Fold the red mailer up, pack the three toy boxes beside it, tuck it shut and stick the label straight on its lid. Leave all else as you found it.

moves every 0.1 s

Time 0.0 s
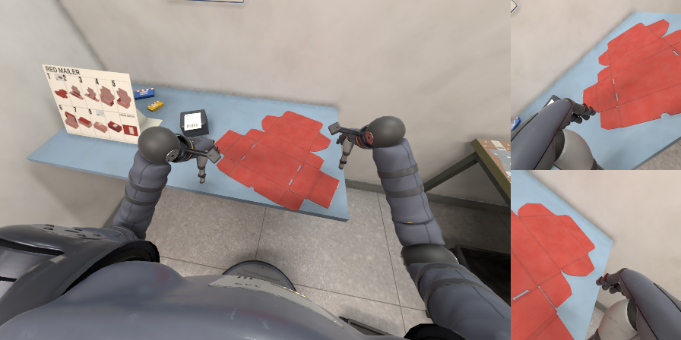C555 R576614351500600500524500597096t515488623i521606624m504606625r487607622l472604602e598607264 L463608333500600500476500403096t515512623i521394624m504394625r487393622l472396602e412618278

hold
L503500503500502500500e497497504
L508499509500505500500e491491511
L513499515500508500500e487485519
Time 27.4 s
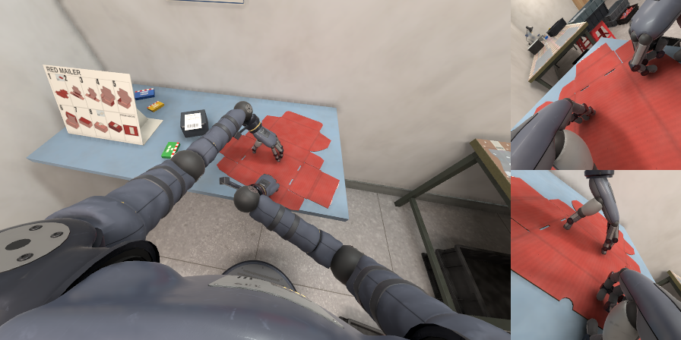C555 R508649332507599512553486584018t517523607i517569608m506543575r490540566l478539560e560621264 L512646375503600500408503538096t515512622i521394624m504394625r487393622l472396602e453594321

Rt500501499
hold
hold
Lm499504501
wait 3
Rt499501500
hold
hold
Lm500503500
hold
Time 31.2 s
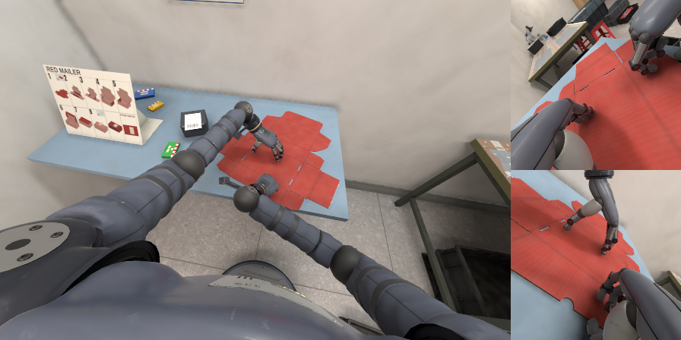C555 R508649331508599512553486584017t517524607i517569608m506543575r490540566l478539560e560621264 L512646375503600500408503538096t515512622i521394624m504394625r487393622l472396602e453593320

R501497502
R501496503
R502495503
R502494502
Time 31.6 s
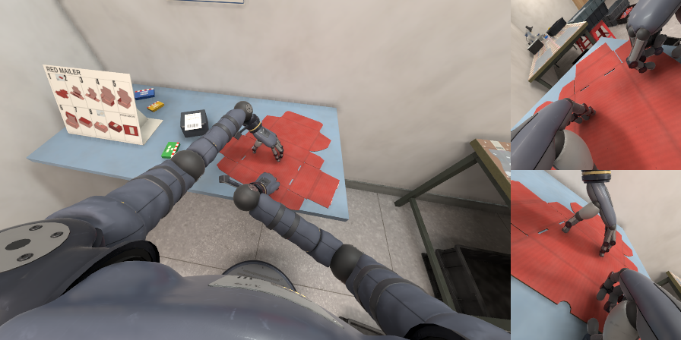C555 R509647332508599513553485584017t517525606i517569608m506543575r490540566l478539560e560621265 L512646375503600500408503538096t515512622i521394624m504394625r487393622l472396602e453594320

R501495502 Lm499501501
R500495502
R501494503
R502494503t500499501
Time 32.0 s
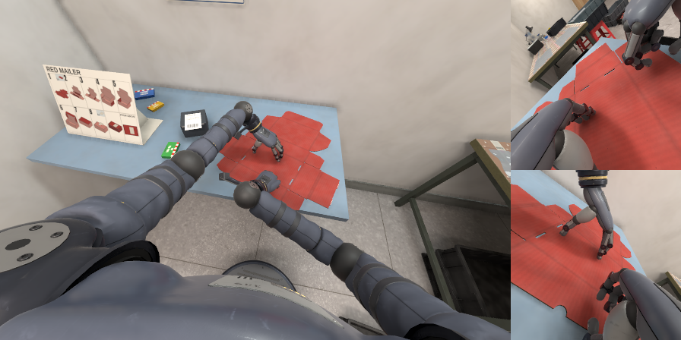C555 R509644332507599512553485584016t517525606i517569608m506543575r490540566l478539560e560620265 L512645375503600500408503538096t515512622i521394624m504394625r487393622l472396602e453594320

R502495504 Lt501496501
R502495504499500500500
R503495505
R502496504
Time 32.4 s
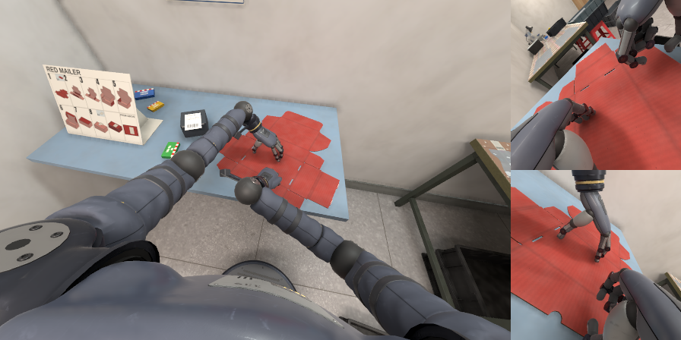C555 R510642334508599512553486584017t517524607i517569608m506543575r490540566l478539560e560619267 L512645375503600500408503538096t515512622i521394624m504394625r487393622l472396602e453593320

Lm500501501
hold
hold
hold
hold
hold
hold
hold
hold
hold
Lm499500501
hold
hold
hold
hold
hold
Lm499500500
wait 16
Lm500500501
hold
hold
hold
hold
hold
Lm499500500
hold
hold
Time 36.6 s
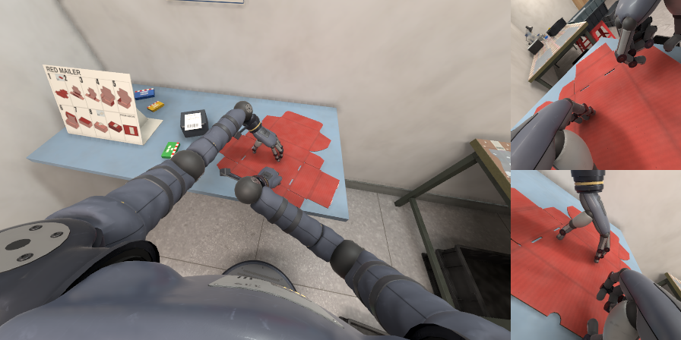C555 R510641334508599512553486584017t517524607i517569608m506543575r490540566l478539560e560619267 L512645375503600500408503538096t515511622i521394624m504394625r487393622l472396602e453593320

hold
hold
hold
Lt500497501
hold
hold
Lt500496501
hold
hold
Lm500499501
hold
hold
Lm500499500
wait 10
Lm499499501
hold
hold
hold
hold
hold
hold
hold
Lm499499500
L500508499
Lt501497501
hold
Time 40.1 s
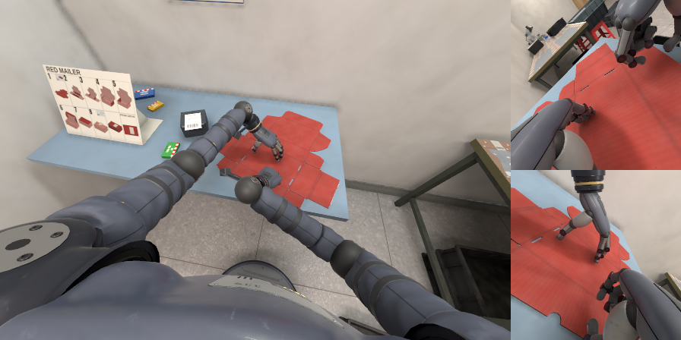C555 R510641334508599512553486584017t517524607i517569608m506543575r490540566l478539560e560619267 L512645375503600500408503538096t515511623i521394624m504394625r487393622l472396602e453593320

hold
Lt501496501
Lm500499500
Lt501497501
Lt501497500
L500508499
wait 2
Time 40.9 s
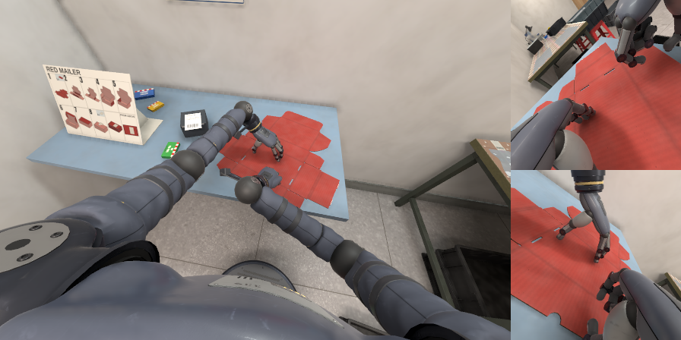C555 R510641334508599512553486584017t517524607i517569608m506543575r490540566l478539560e560619267 L512645375503600500408503538096t515511622i521394624m504393625r487393622l472396602e453593320

R502500498501499500500
R504499495502497499500
R505499492503494498500
R506499491505493498500 Lt500497501m499501501
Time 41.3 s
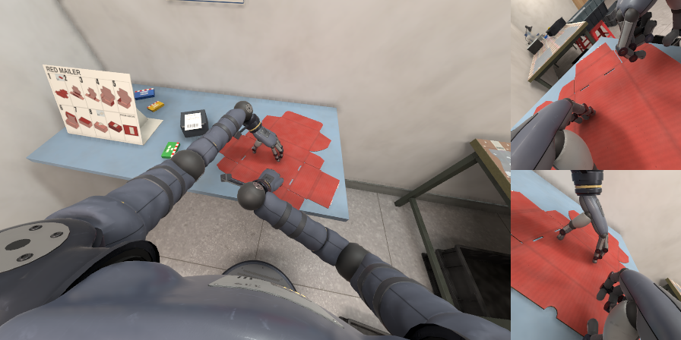C555 R511641331509598516547482586017t517524607i517569608m506543575r490540566l478539560e563620265 L512645375503600500408503538096t516511622i521394624m504393625r487393622l472396602e453593320

R507499489505492498500
R508499489505491497500
R508499489506491497500
R509500489506491497500
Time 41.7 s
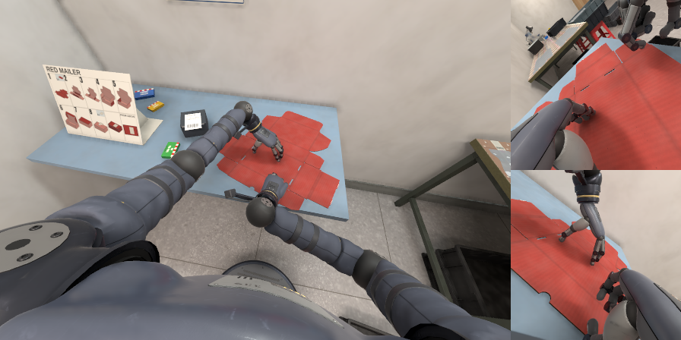C555 R514640326510596526535472589017t517524607i517569608m506543575r490540566l478539560e572621261 L512645375503600500408503538096t515512622i521394624m504394625r487393622l472396602e453593320

R510501489506491498500
R512501490506492499500
R513502490506492499500e529495489
R513502491507491499500
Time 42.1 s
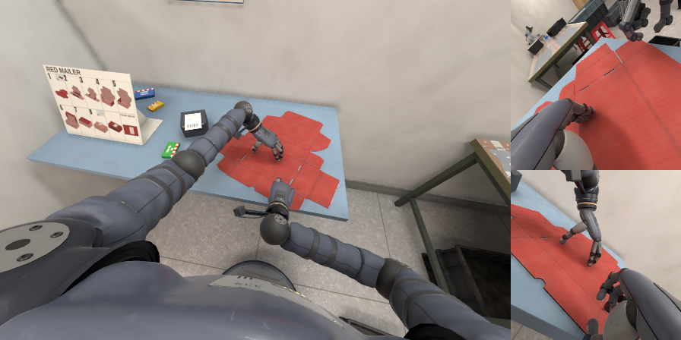C555 R519640322508593536523463590017t517524607i517569608m506543575r490540566l478539560e584620256 L512645375503600500408503538096t515511622i521394624m504394625r487393622l472396602e453593320

R514503492507491499500
R514504491507492499500
R514505492507492499500
R513505493507492499500
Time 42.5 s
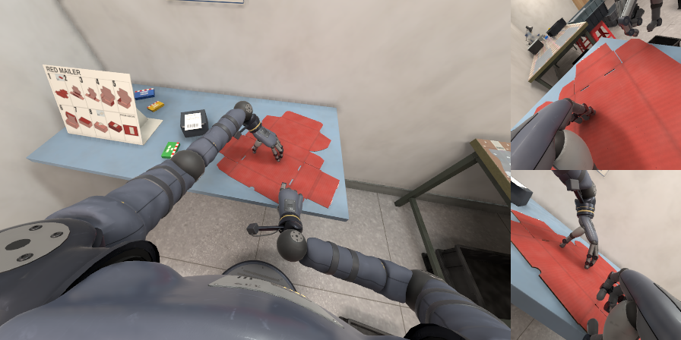C555 R525641319505588547511453588017t517524607i517569608m506543575r490540566l478539560e596616250 L512645375503600500408503538096t515511622i521394624m504394625r487393622l472396602e453593320

R513505493507492499500
R512506494507492499500e525486488
R511510495507492499500
R511512497507492500500
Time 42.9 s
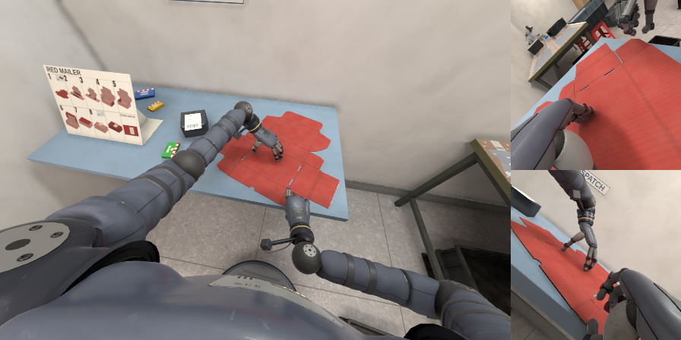C555 R530644316500583556500444583017t517524607i517569608m506543575r490540566l478539560e606611244 L512646375503600500408503538096t515511622i521394624m504394625r487393622l472396602e453593320

R509516497506493500500 Lm499500500
R507519499505494500500
R505516503
R503510506
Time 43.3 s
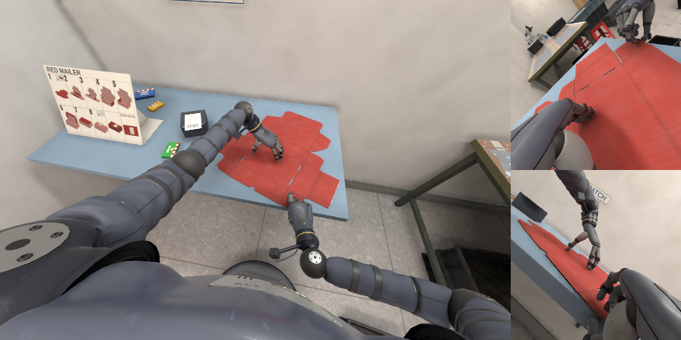C555 R532651316496579561495439579017t517524607i517569608m506543575r490540566l478539560e610609240 L512646375503600500408503538096t515511622i521394624m504394625r487393622l472396602e453593320

R501505505
hold
hold
Lm500500501
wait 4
R500500502
R500500503
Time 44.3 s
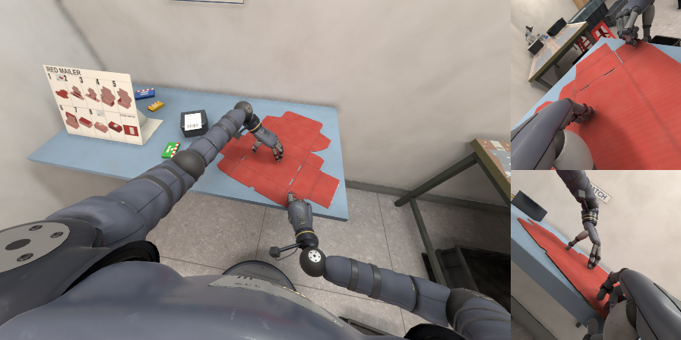C555 R532651317496579561495439579017t517524607i517569608m506543575r490540566l478539560e610609240 L512646375503600500408503538096t515511622i521394624m504394625r487393622l472396602e453593320

R501501504
hold
R501501503
R502500503
R500501501
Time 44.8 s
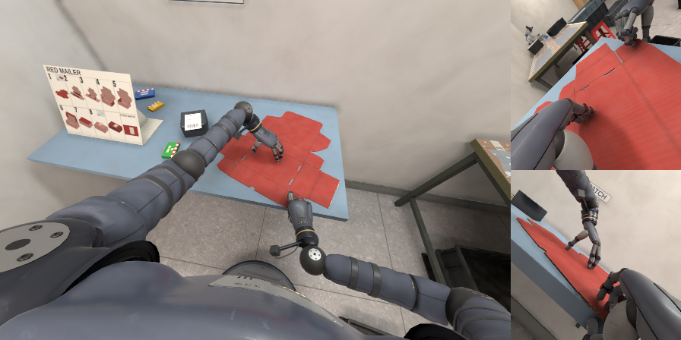C555 R532651318496579561495439579018t517524607i517569608m506543575r490540566l478539560e610609241 L512646375503600500408503538096t515511622i521394624m504394625r487393622l472396602e453593320

R500501501t500501499
hold
Lm499500500
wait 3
R501499500t499500500
R502498500t499500501
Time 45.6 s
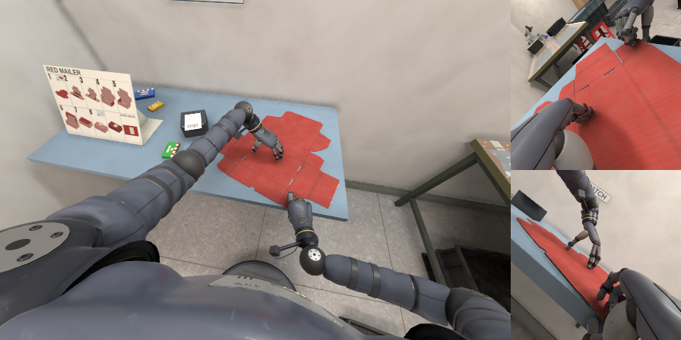C555 R532651317496579561495439579017t517524606i517569608m506543575r490540566l478539560e610609241 L512646375503600500408503538096t515511622i521394624m504393625r487393622l472396602e453593320

R502497500
R501496500501499500500
R501496501
R501496501
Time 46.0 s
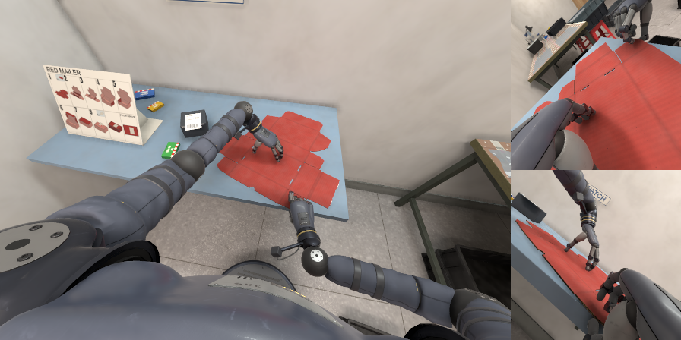C555 R533649317495579562494438578017t516524607i517569608m506543575r490540566l478539560e611608240 L512646375503600500408503538096t515511622i521394624m504393625r487393622l472396602e453593320

R501495501
R501495501t501500499
R501495502 Lm500501501
R501495502
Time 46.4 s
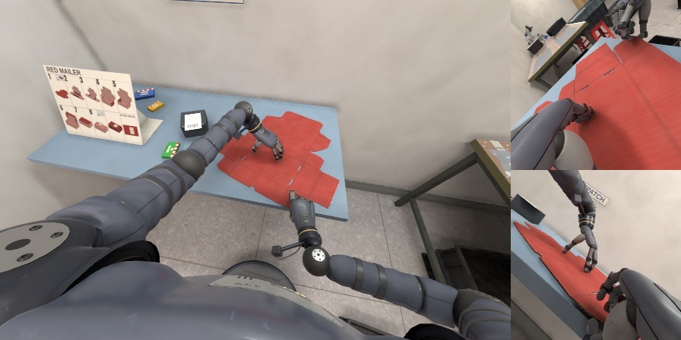C555 R533647317495579562494438578017t517524607i517569608m506543575r490540566l478539560e612608240 L512646375503600500408503538096t515511622i521394624m504393625r487393622l472396602e453593320

R500495503
R500495504
R499496506
R500496507t499501500
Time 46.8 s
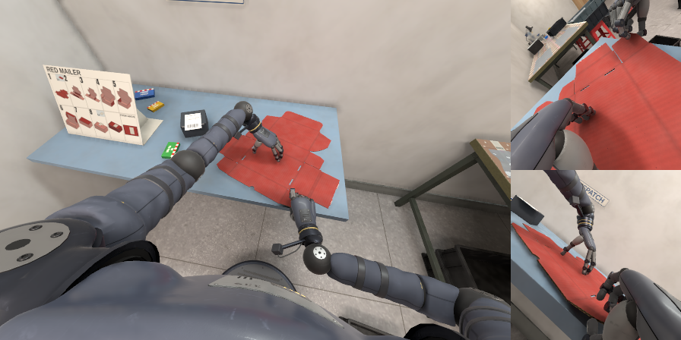C555 R533645318496579562494438578018t518524606i517569608m506543575r490540566l478539560e612607241 L512646375503600500408503538096t515511622i521394624m504394625r487393622l472396602e453593320

R500496507
R500496506
R499497505
R499498505t500501499
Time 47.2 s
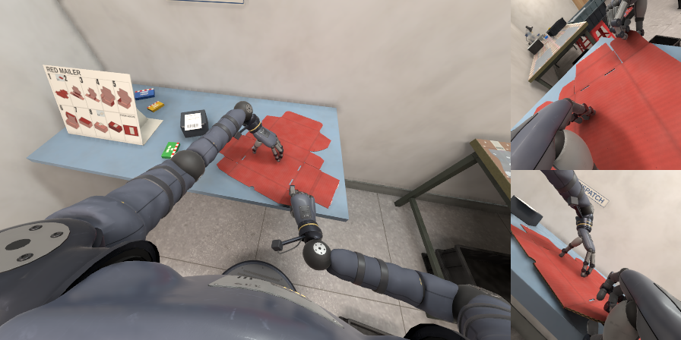C555 R533643320496579562494438578017t517524607i517569608m506543575r490540566l478539560e612607242 L512646375503600500408503538096t515511622i521394624m504394625r487393622l472396602e453593320

R499498505
hold
R500500502t500501500
hold
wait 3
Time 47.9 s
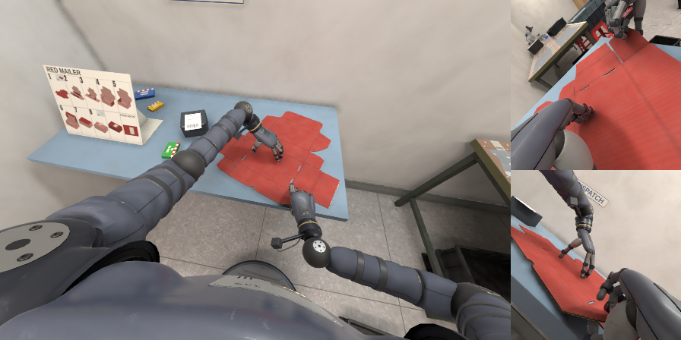C555 R533643321495579562494438578017t517524606i517569608m506543575r490540566l478539560e611607243 L512646375503600500408503538096t515511622i521394624m504394625r487393622l472396602e453593320

R498501502499500500500 Lm499501501
R496501504497501500500
R494502505496502500500t501501499
R492503506495503500500
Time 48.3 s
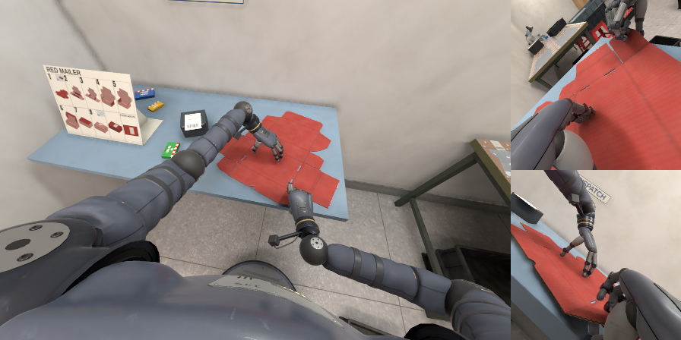C555 R531643322497581559495441581017t515524606i517569608m506543575r490540566l478539560e610608244 L512646375503600500408503538096t515511622i521394624m504394626r487393622l472396602e453593320

R490503507495504500500e488506513
R489502507494504500500t502501500
R490502508494503500500t503501500
R490502508495503500500
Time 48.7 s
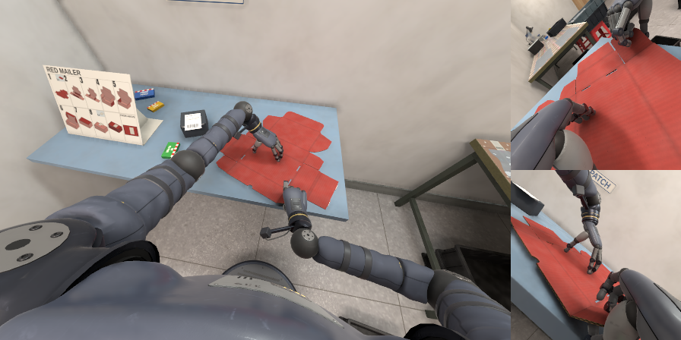C555 R528645324500585552499448585017t516524607i517569608m506543575r490540566l478539560e605610249 L512646375503600500408503538096t514511622i521394624m503394626r487393622l472396602e453593320

R490502508495503501500 Lm500501500
R491501509496503501500 Lt502497501
R491501509496503500500 Lt503497501
R491500509496503500500t502502499l501500500
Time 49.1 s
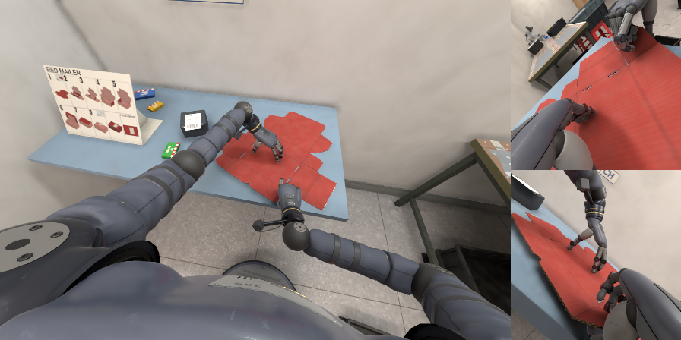C555 R524646326502588547503453588018t517524607i517569608m506543575r490540566l479539560e599613253 L512646375503600500408503538096t514512622i521394624m504394625r487393622l472396602e453593320

R491499509497503500500
R491499510498503501500t502503498 Lt504496501m500499500
R490499510
R490498509499501500500
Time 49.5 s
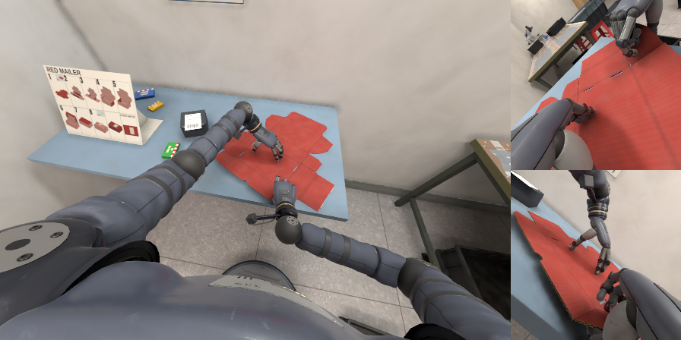C555 R520646329502590544505455589018t517523607i517569608m506543575r490540566l479539559e594615256 L512646376503600500408503538096t515511623i521394624m504394625r487393622l472396602e453593320

R490498509e491500511 L500509498t504497501
R491498509
R492497509t501504498 Lm501499501
R493496510 L499508498
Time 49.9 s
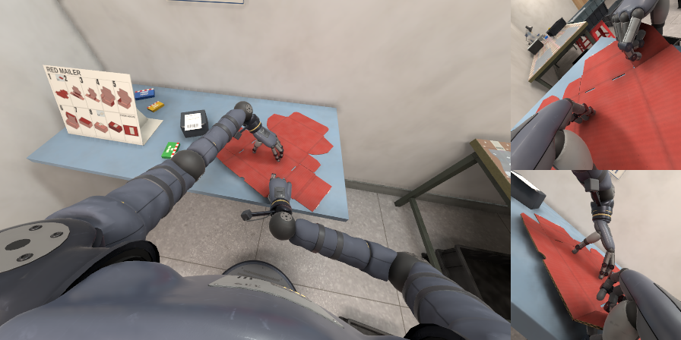C555 R517645331503590544505456590018t518523606i517569608m506543575r490540566l479539559e591615259 L512646376503600500408503538096t515513622i521394624m504394625r487393622l472396602e453593320

R494494510 Lt504495501
R495491510 L499509498
R498489509 Lt504496501
R501488509t501505498l499500500 Lt505496501
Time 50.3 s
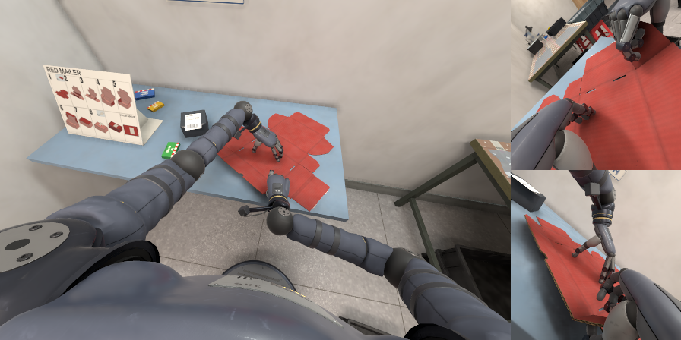C555 R516643334503590544505456590019t518523607i517569608m506543575r490540566l479539560e589615261 L512646376503600500408503538096t514512622i521394624m504393625r487393622l472396602e453593321

R503488509 Lt505495501
R503488510t500506498 L500509498
R503488510 Lt506495502
R504489511t500507497 L500510497
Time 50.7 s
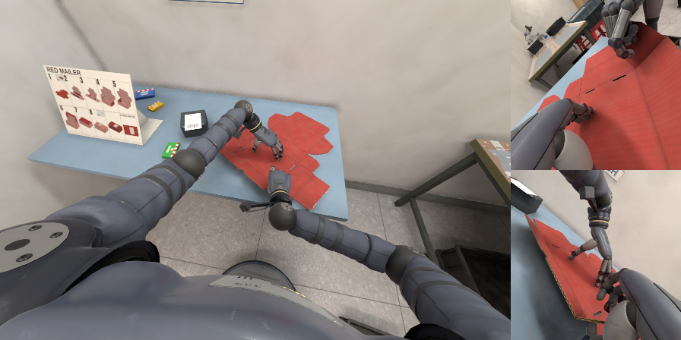C555 R517639336503590544505456590020t518522608i517569608m506543575r490540566l478539560e590614263 L512645376503600501408502539096t514513622i521394624m504394625r487393622l472396602e453593321

R505490511t500508496l501499500
R505490512t500509496 L499510497t507494501
R505490513 Lt508494501
R505491513t500510496l501500500e503493508
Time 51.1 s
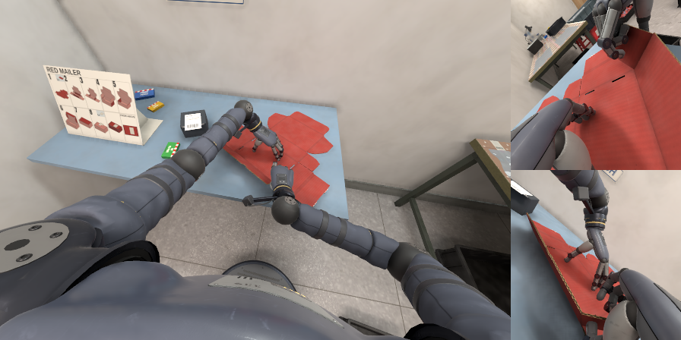C555 R518636339503590543505457590020t517522607i517569608m506543575r490540566l479539560e591612264 L512645376503600501408502539096t514513622i521394624m503394625r487393622l472396602e453593321

R505492514t500510495 Lt510495502
R505492513t501511495 L499510496
R506493513 Lt508495502
R506493513
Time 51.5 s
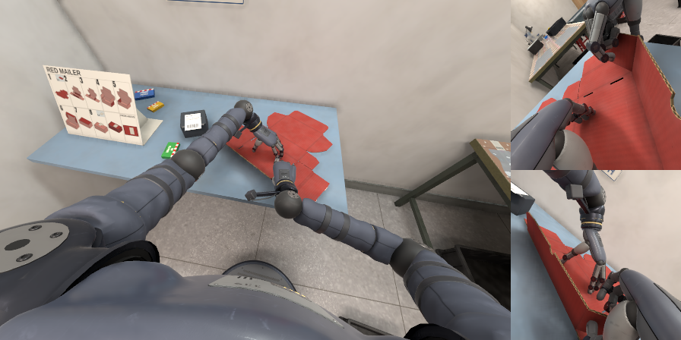C555 R521635342503590543505457590019t517522607i517569608m506543575r490541566l479539560e592610266 L512645376503600501408503539096t515515622i521394624m503393625r487393622l472396602e453593321

R504495512 Lt508494501m503500501
R503495510 Lt508494501
R502496508r500499499 L498510496t507494501
Lm503502501
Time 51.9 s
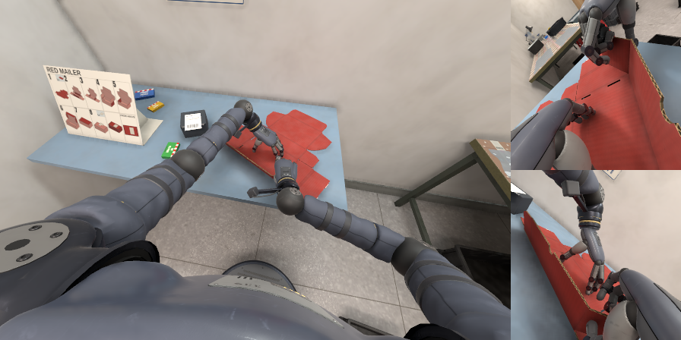C555 R522635344503590543505457590020t517522607i517569608m506543575r490541566l479539560e593609266 L512645376503600501408503538096t516513622i521394624m503391625r487393622l472396602e453593321

Lt504495501
Lt504495502m503504501
L499510497t503495501
hold
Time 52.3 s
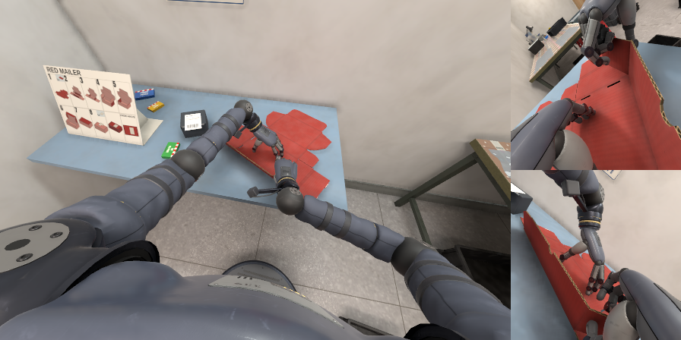C555 R522634344503590543505457590019t517522607i517569608m506543575r490541566l479539560e593609266 L512645376503600500408503538096t515514622i521394624m504392625r487393622l472396602e453593321

Rr500499499 Lm503504501
hold
Lm502505501
Rt501511496r500498499 Lm502506501
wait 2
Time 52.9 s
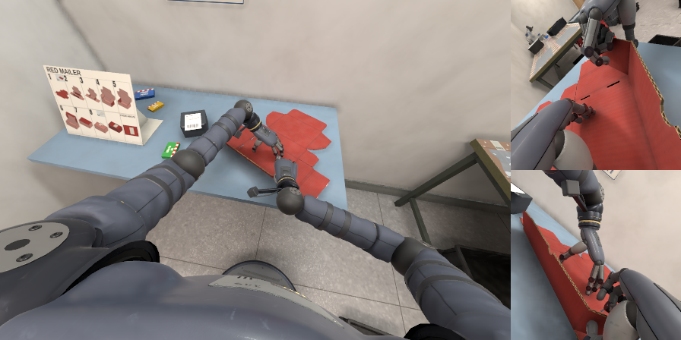C555 R522634344503590543505457590020t517522608i517569608m506543575r490540566l479539560e593609266 L512645376503600500408503538096t515513622i521394624m504392625r487393622l472396602e453593321

Rr500499499 Lm502506501
hold
Rr500500499 Lm502506501
Lm501506501
Lm501507501
hold
L498509497
